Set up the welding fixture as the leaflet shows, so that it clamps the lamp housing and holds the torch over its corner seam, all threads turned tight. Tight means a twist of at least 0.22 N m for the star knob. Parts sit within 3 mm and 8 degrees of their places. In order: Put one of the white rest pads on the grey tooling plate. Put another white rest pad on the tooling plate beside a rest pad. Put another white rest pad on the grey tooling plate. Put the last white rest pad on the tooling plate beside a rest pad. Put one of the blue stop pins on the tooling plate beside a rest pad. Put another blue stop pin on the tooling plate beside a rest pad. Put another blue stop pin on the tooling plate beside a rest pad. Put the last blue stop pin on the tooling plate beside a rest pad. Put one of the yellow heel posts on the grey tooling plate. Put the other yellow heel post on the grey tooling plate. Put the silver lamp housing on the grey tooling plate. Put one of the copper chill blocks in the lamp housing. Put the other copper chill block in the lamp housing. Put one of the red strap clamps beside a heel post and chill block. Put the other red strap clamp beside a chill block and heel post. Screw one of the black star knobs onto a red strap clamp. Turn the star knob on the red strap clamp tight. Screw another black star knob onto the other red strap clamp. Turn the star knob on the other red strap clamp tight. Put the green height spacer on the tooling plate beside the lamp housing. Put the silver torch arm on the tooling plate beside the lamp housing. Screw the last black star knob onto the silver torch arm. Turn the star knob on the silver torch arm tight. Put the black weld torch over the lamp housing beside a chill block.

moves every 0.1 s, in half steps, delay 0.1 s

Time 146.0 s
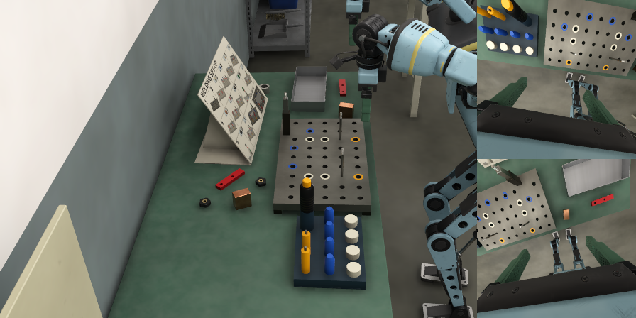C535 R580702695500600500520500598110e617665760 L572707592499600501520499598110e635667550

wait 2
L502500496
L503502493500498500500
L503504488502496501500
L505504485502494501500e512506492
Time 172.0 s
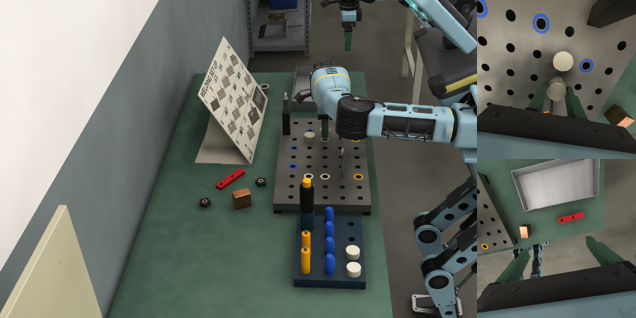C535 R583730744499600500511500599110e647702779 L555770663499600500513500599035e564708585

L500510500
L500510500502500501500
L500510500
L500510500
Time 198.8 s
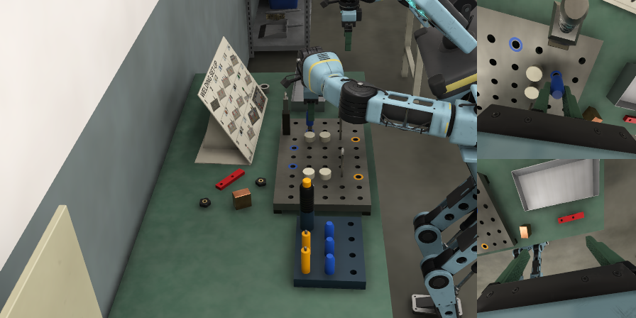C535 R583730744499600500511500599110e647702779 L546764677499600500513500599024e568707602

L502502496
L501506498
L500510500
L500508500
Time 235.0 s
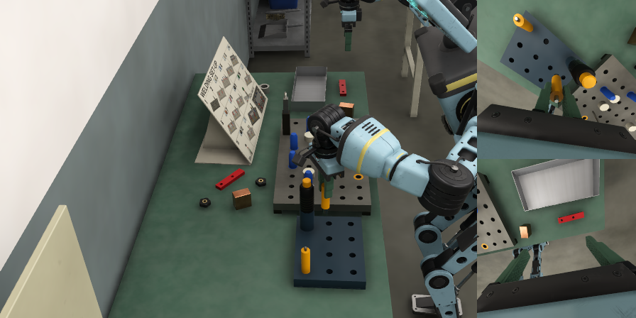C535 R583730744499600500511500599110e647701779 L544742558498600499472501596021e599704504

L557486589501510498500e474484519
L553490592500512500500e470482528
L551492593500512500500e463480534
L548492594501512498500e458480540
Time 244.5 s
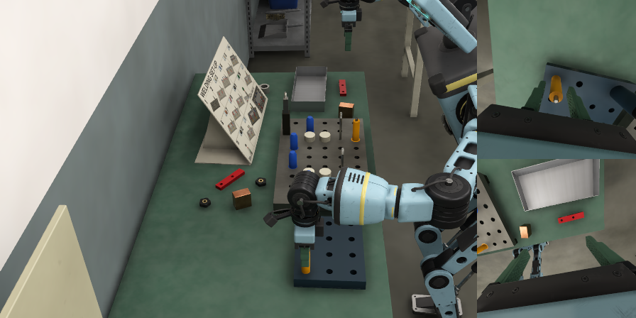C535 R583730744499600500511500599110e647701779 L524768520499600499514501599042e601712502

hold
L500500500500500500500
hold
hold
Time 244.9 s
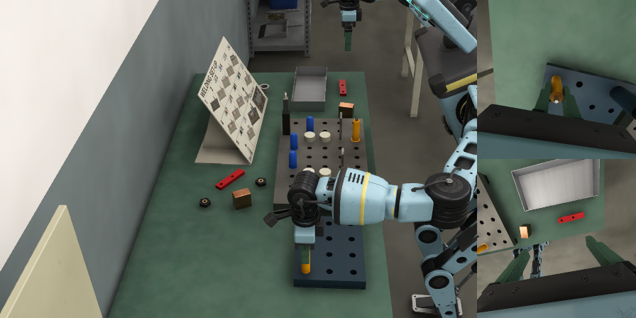C535 R583730744499600500511500599110e647701779 L524768520499600499513501599022e601712502

hold
L500496500
L500478500
L500454500
L501430503e502474501
L506416511e499470502
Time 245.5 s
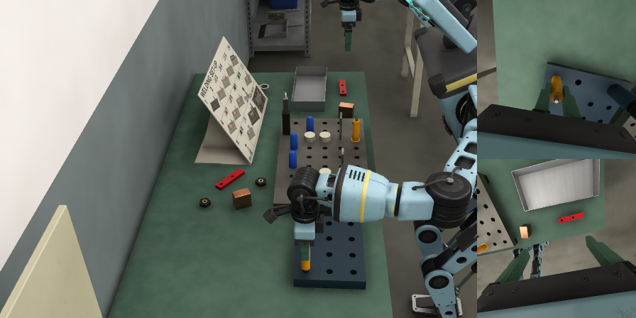C535 R583730744499600500511500599110e647701779 L524761520499600499513501599022e601710502

L519422537e503474499
L535440564
L542454582
L547466591
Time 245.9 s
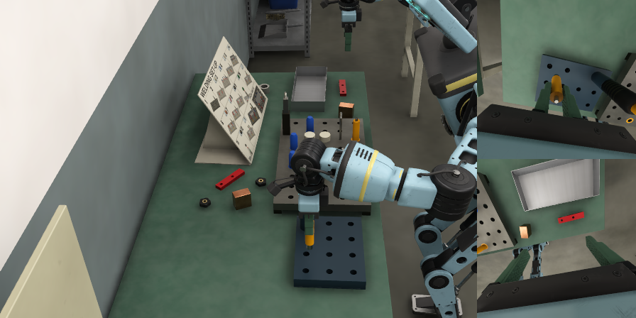C535 R583731744499600500511500599110e647702779 L528747528499600499513501599022e602706502

L550478594
L550484594
L553488598e484488511
L551492597e480486515
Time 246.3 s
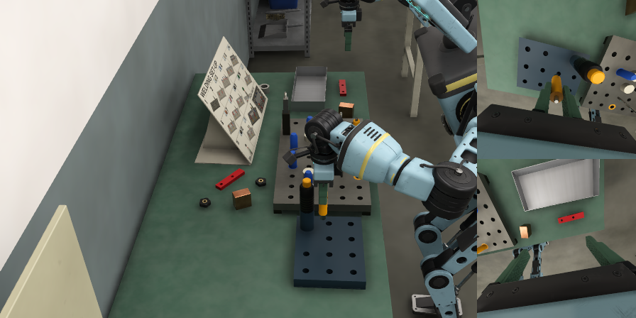C535 R583730744499600500511500599110e647701779 L541741551499600499513501599022e600704503

L550496599e474488519
L552500600e466490527
L551502597e462490531
L552506600e457490538
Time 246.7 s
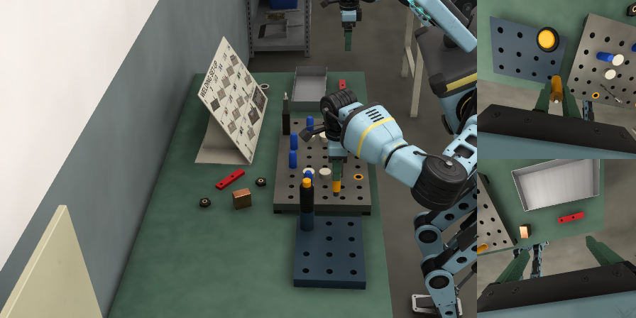C535 R583730744499600500511500599110e647701779 L552741572498600499513501599022e593701508

L551510597e452488544
L552514595
L550520594
L546528593
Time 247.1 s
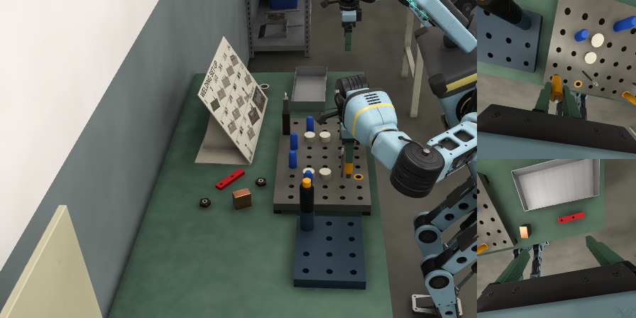C535 R583730744499600500511500599110e647701779 L564744593498600499513501599022e582699520

L542542582
L536554566
L520554538e478520530
L507546514e491516509
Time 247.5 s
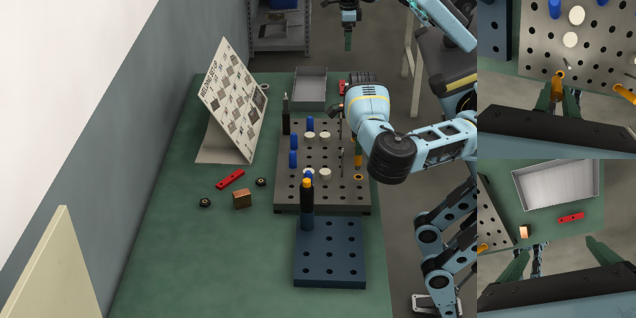C535 R583730744499600500511500599110e647701779 L573754610498600500513500599022e574703532

L500526500
hold
L500498500
hold
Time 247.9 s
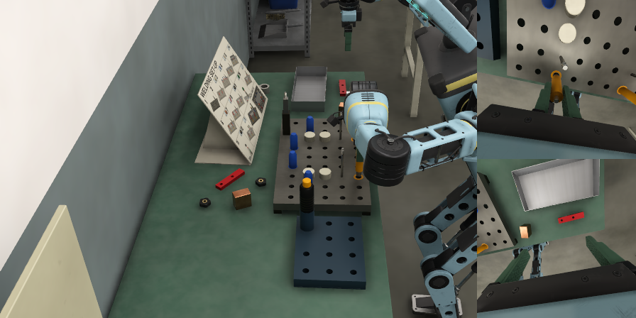C535 R583730744499600500511500599110e647701779 L573759610498600501513500599022e574704532

hold
L500500500
L500502500
L500506500
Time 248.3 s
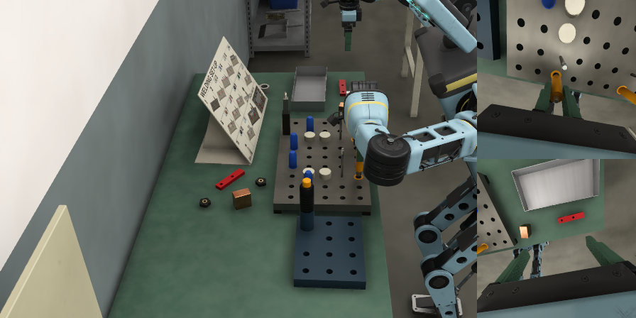C535 R583730744499600500511500599110e647701779 L573759610498600500513500599022e574704532

L500508500
L500508500
L500508500
L500508500
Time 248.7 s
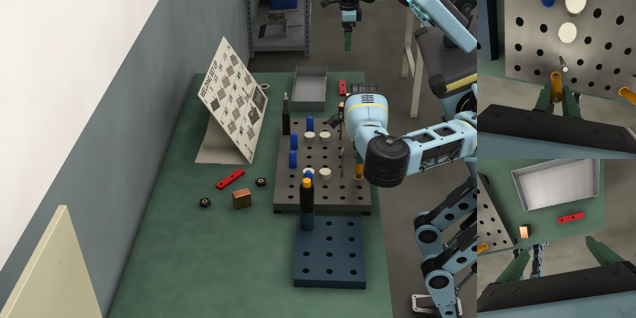C535 R583730744499600500511500599110e647701779 L573761610498600500513500599022e574705532

L500508500
L500508500
L500508500
L500508500
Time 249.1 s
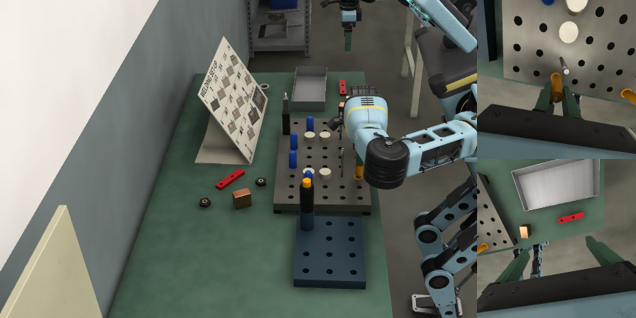C535 R583730744499600500511500599110e647701779 L573763610498600500513500599022e573707532

L500508500
L500508500
L500506500
hold
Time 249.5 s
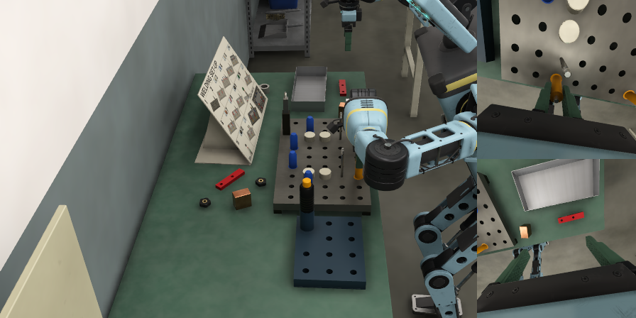C535 R583730744499600500511500599110e647701779 L573765610498600501513500599022e573708532

L500500500
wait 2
R496510500500510500460 L500502500500500500510
R490520498500522500460 L500498500
R484532497500536500460 L500484500
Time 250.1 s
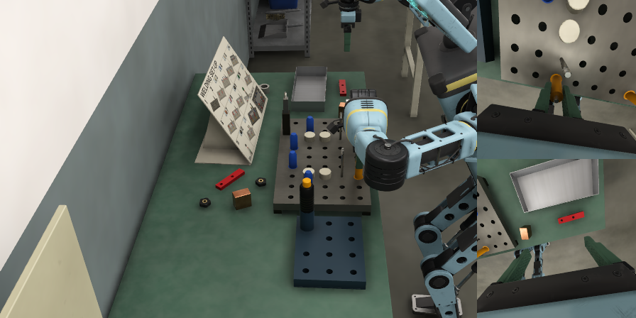C535 R583733744499600500519500598090e647702779 L573765610498600500513500599032e573708532

R478544495500550500460 L500464500
R476552496500558500460 L500442496
R474554495500564500472 L499424487
R472556494500564500500 L492424464e525462468
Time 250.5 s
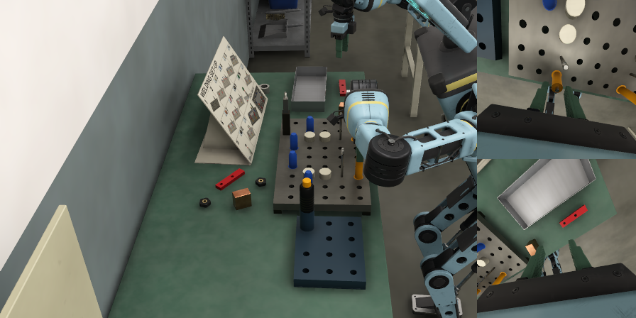C535 R577743743500600500559500581033e644704779 L573753609498600501513500599032e575702530

R472556494500564500500 L487436440e540466445
R473556492500566500500 L485446421
R473556492500566500500e477504497 L484458412
R472556494500564500500e476502496 L482466409
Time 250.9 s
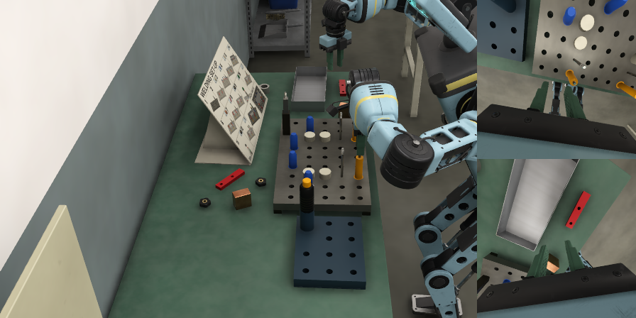C535 R571756741500600500590500543033e639705778 L570741593498600500513500599032e586698516

R472556494502564501500e475504493 L482470407
R474552495502560501500 L482474407
R476546496499554502500 L482476407
R482536496499542502500 L481482404
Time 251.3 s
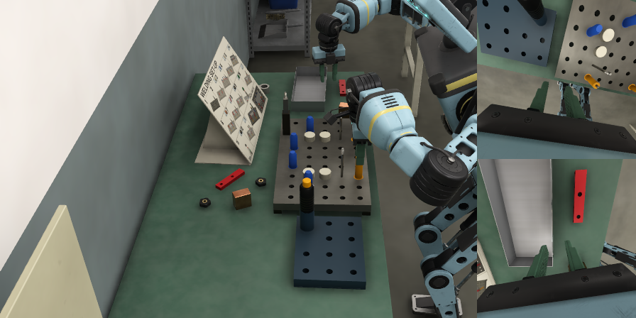C535 R565768740500600500600500499033e633706776 L565735572498600500513500599032e600700504

R488524497500528500500 L482482407497500501500
R495512498500514500500 L482484407
L484488414
L488492433
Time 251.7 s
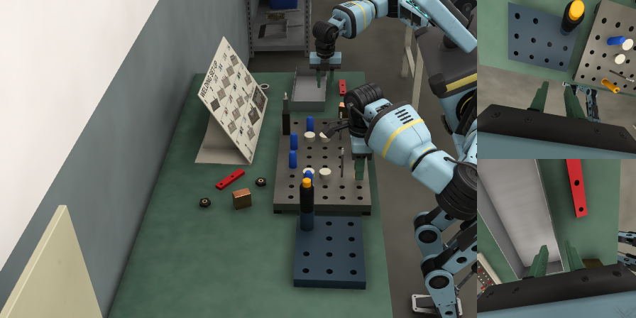C535 R563771739500600500599500485033e631707775 L561731551498600499513501599032e611704497

L492494455
R499500502 L493496477
hold
L500500500
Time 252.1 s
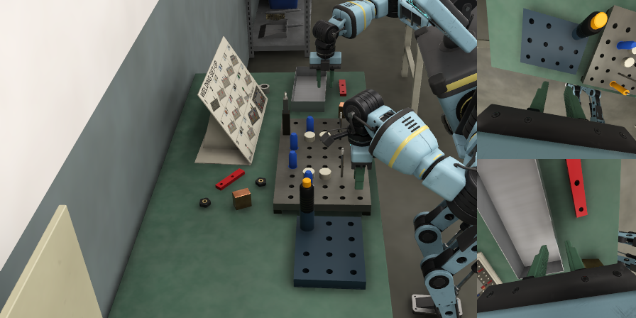C535 R563771740500600500599500486033e631707775 L560730545498600499513501599032e614704496

hold
R501502503
R503508517
R505518533
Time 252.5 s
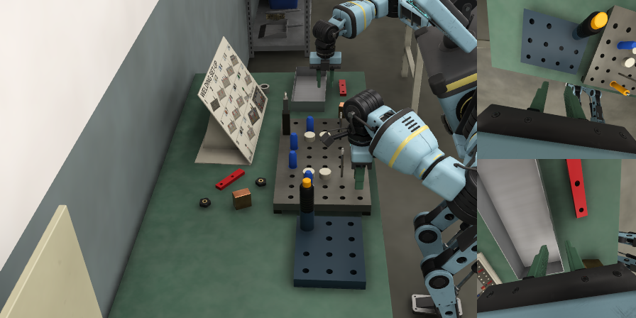C535 R564772741500600500599500486033e632708776 L560730545498600499513502599032e614704495

R508530550
R509540559
R506542544
R504538526502502501500
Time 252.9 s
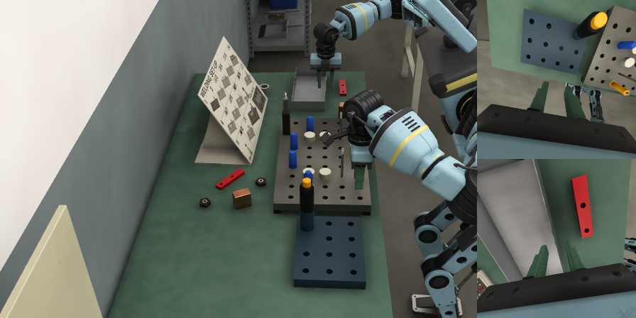C535 R565778751500600500599500486033e636710777 L560730545498600499513502599032e614704495

R501524512
R500512504
hold
hold
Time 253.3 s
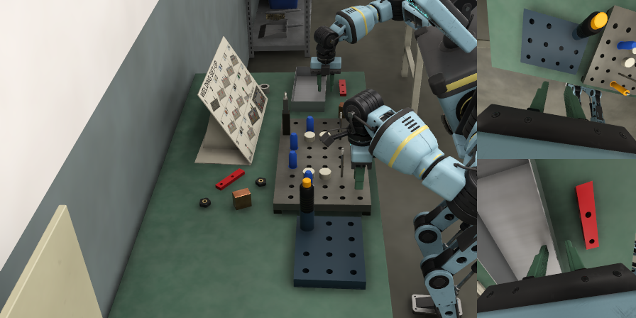C535 R565783753499600500599501485033e637712777 L560730545498600499513502599032e614704495

R501500498500500500467
hold
hold
hold
